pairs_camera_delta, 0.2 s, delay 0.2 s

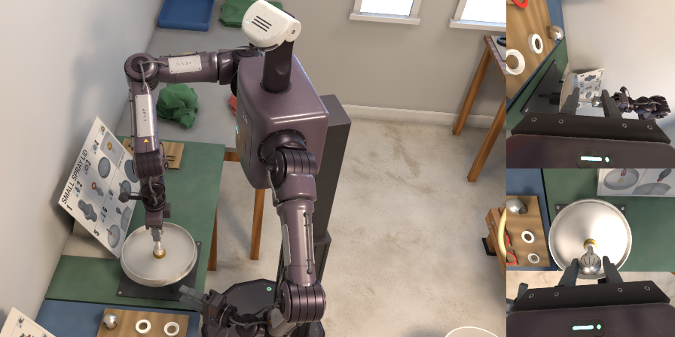R -293 191 1630, -6 72 70, -4 -70 71, 44. L -195 358 1512, -89 -35 30, 5 -72 -69, 41. Base. Camera 1476, 5 -72 -69

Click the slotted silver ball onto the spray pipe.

R: position x=+0 y=-3 z=-2 rotation rx=+0.0 ry=+0.0 rz=+0.0 grip=+13 | L: position x=+0 y=+0 z=+0
